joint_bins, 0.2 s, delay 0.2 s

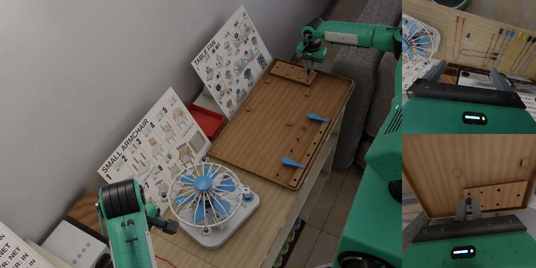R joints 79 82 -96 69 -85 74 -103, 492 -741 86, 0 0 -100, 100 0 0, 13. L joints 105 56 -76 101 105 -115 49, 537 333 429, 0 0 -100, 0 100 0, 110. Torso joints 611. Base. Camera 140 598 1322, 37 -53 -76, -87 -47 -10

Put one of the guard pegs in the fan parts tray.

128 128 128 127 128 128 128 0 128 128 128 128 128 128 128 255 128 128 128 128
